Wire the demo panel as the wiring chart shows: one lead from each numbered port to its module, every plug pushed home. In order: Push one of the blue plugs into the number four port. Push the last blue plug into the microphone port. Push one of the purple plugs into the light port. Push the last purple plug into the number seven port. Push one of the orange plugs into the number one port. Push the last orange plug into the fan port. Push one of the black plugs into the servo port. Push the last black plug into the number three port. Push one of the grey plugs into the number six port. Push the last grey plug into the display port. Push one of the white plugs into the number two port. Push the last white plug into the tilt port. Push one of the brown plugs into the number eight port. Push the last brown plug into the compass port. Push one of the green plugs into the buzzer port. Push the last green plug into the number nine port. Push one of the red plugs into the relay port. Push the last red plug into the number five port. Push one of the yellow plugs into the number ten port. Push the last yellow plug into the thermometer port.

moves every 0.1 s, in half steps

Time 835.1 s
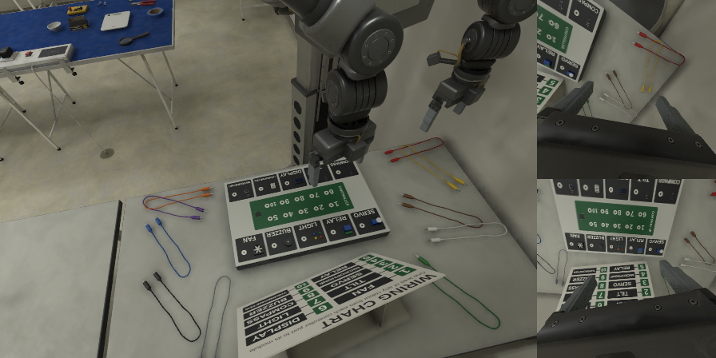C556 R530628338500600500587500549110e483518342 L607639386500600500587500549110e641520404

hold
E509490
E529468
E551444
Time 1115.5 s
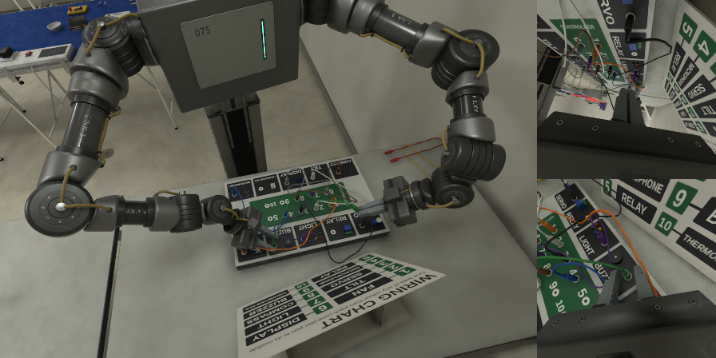C556 R493695324568572486480500402027e396611309 L550670334424564507492500400002e603599390

R482480502501500503500
R470464505503500510500
R460442508504498519500
R453422512503494525500e514382480
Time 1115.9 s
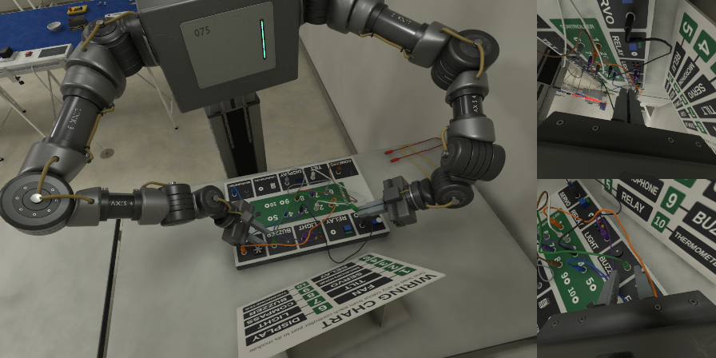C556 R486686325561578488481500402027e394602307 L550670334424564507492500400002e603599390

R453404512500486528500
R460394510497476525500
R480390503491462512500
R507400498487450495500
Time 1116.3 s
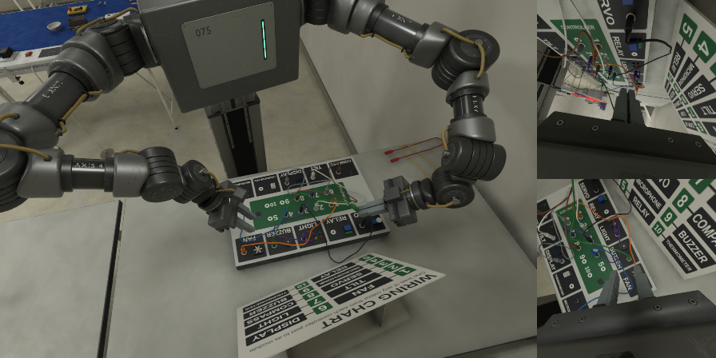C556 R480664326553584496502494400027e394576306 L550670335424564507492500400002e603599390

R539418494485442483500e473460509
R567440488485440477500e499486502
R592458484485438473500e526508495
R606474486486440471500e547524490
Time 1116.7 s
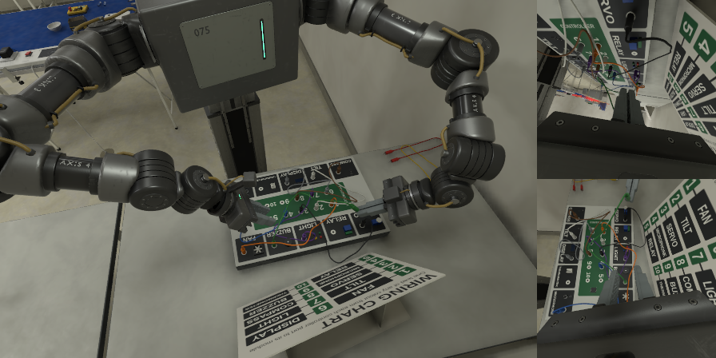C556 R495653324565575513542480412027e393571306 L550669335424564507492500400002e603599390

R613482486484440468500e568534490
R615488491487440467500e583538491
R615494497488442465500
R619500503490442464500
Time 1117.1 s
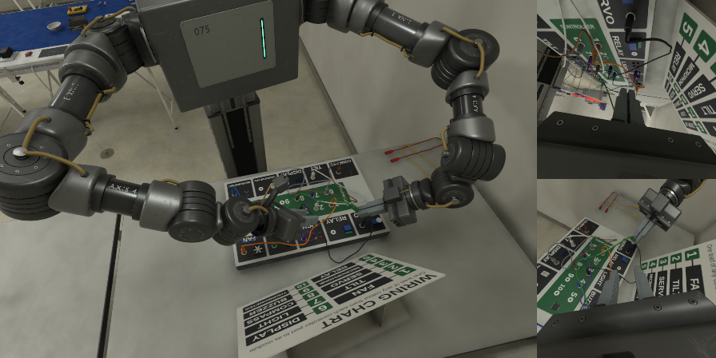C556 R519651322570561537568459439027e410578305 L550670335424564507492500400002e602598390

R613510508492446465500
R600520513493454467500
R576532519496464473500
R550540521497474480500
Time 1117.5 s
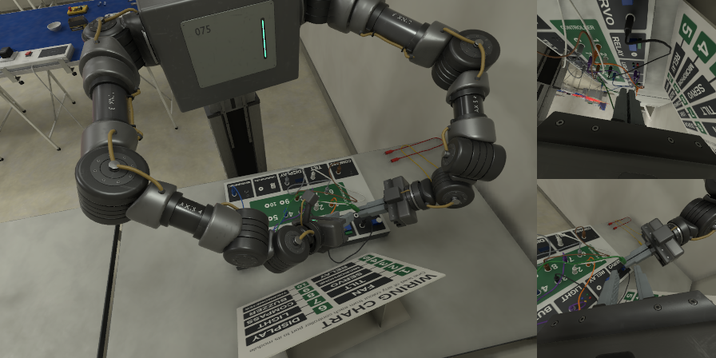C556 R538656325567548557573442464027e433591308 L550670334424564507492500400002e602598390

R528538517499484487500
R512530513500492494500
R503520508499498497500
hold
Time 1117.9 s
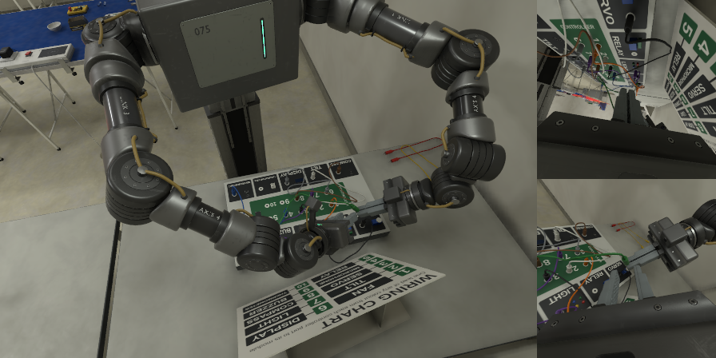C556 R541661328565545561572438468027e439598311 L550670334424564507492500400002e602598390

hold
R500500500
hold
R501500503
R505502508
R511504515
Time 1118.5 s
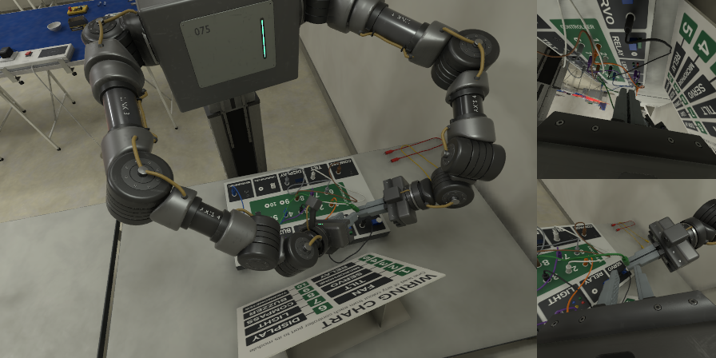C556 R541662328566545560572438468027e440598311 L550670334424564507492500400002e602598390

R520508527
R524510533
R521508530503500499500
R515506521
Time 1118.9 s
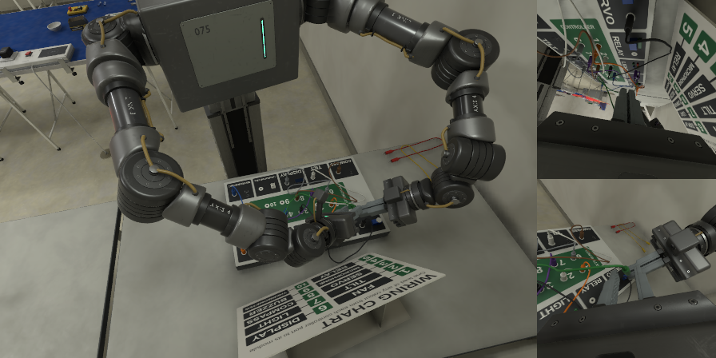C556 R546663334566545561572438468027e443601313 L550670335424564507492500400002e602598390

R506502511500500500500
hold
R500500500
R500500500500500500473
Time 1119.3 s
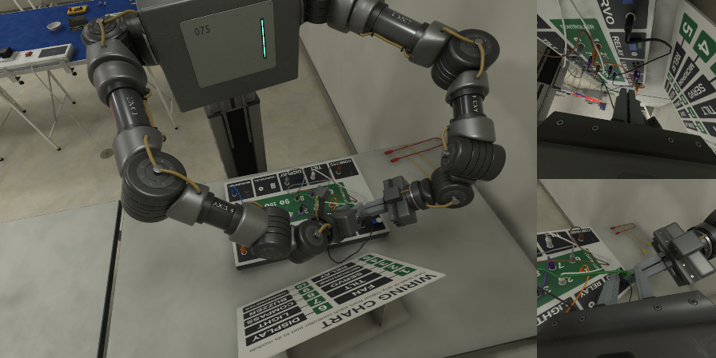C556 R547664336566545561572438468027e444601314 L550670335424564507492500400002e602598390

hold
hold
hold
hold
hold
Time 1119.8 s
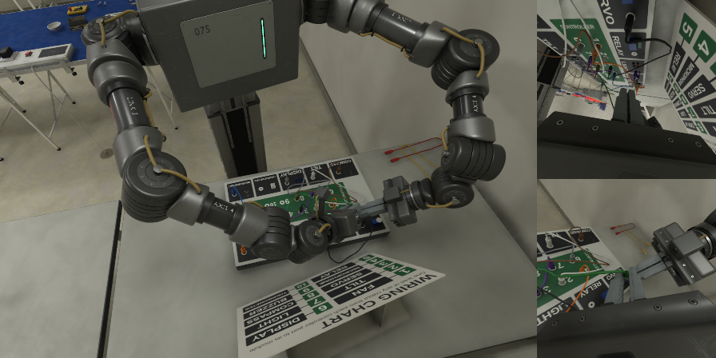C556 R547664336566545561572438468011e444601314 L550670334424564507492500400002e602598390

L500500500500500500520
hold
R500500500
hold
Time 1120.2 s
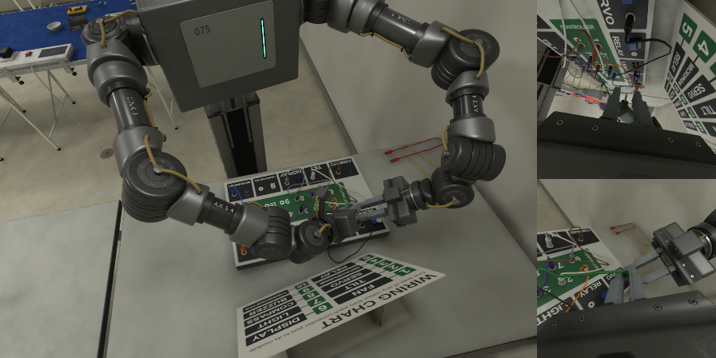C556 R547664336566545561572438468011e444601314 L550670334424564507492500400022e602598390

hold
hold
L502496501
L506492500
L517488505499500497500
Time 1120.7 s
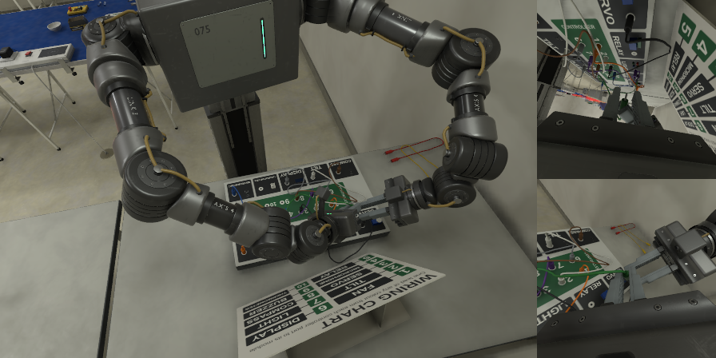C556 R547664336566545561572438468011e444601314 L551669334424564507492500400022e603598390

L530486516500498494500
R492500503501502503500 L543486534501494487500
R482500508502508507500 L555492556499490480500
R464500516504518512500 L561500580498486471500e559474602
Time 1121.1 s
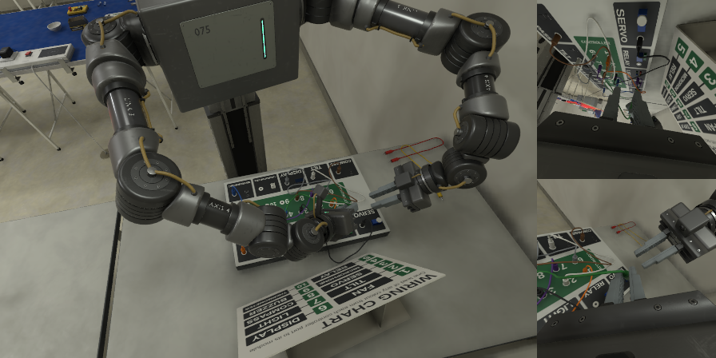C556 R544664336567546559572441464011e442600313 L561667343431573502497501400022e609594399

R441502524507528520500 L563510597499484465500
R417504532513538527500 L559516607501482464500
R402504537516548530500 L559524609502482462500
R394506540520552531500e400486480 L559532607504482461500
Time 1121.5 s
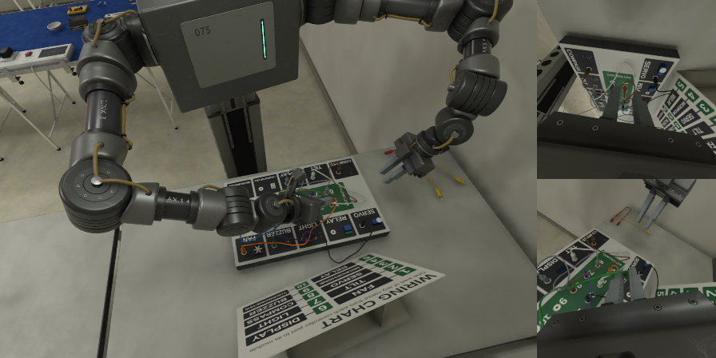C556 R527665343572555542567460438011e424597307 L574671365454589495510500401022e620591423

R393508542520554531500e413488487 L559540607506482462500
R396512541521554530500e429492494 L560546605507484464500
R396514541523556530500e437498497 L560552605507484464500
R400518541522554526500e450508502 L558556600507484464500
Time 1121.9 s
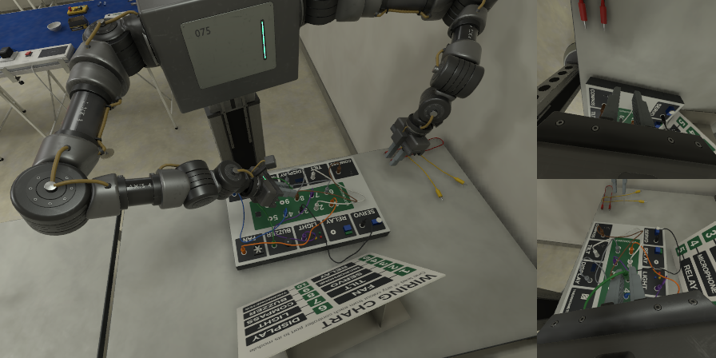C556 R505667352572566522542484410011e407595305 L586681387479598495523500403022e622591441

R406526537521550523500e459520506 L554558594509484467500
R419534531517542517500e466530506 L544556579508486473500
R437536525512532513500e474536507 L534554562508490479500
R459534518509522510500e483534506 L525546542506494485500
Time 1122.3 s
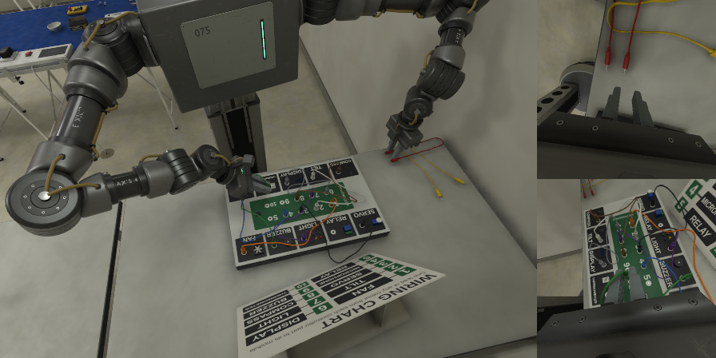C556 R489674358569572510516498401011e399601306 L595693403497600500532500405022e622594450

R477528508e484530507 L517534524
R490518505502504501500e490518505 L506518511501498496500
R495508502e494510504 L502508505
R497502501e497502501
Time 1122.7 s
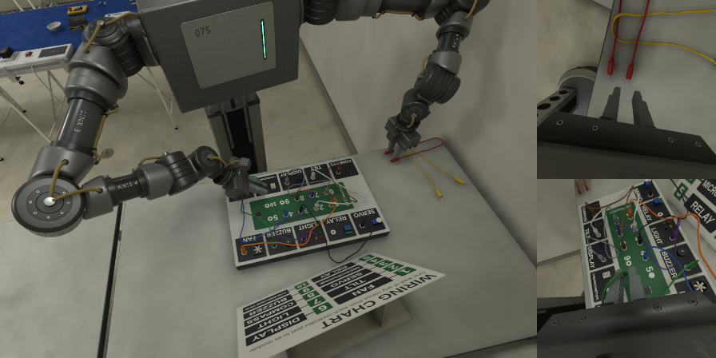C556 R487677359568573508512500401011e397605307 L597696405500600501533501406022e622595450

hold
hold
hold
hold
R514502501 L498512499
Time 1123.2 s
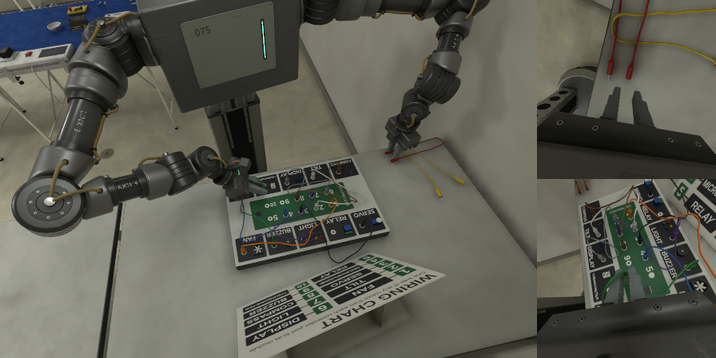C556 R487677359568573508512500401011e397606307 L597697405500600501533500406022e622595450

R531506503 L498526499
R545516507499500502500 L501540498
R548526508 L501546498499498502500
R532538506 L500542500
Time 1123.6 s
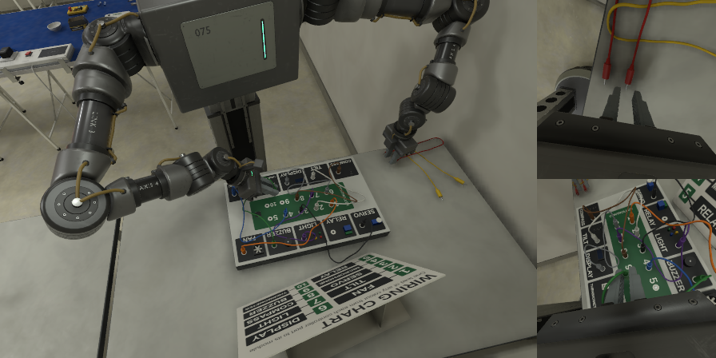C556 R496682360568573508513500401011e407608307 L597705405499600501534501406022e622599448

R512548502 L499528502498500499500
R500548500 L497516501
R498540499 L498508499498500499478
R500526500
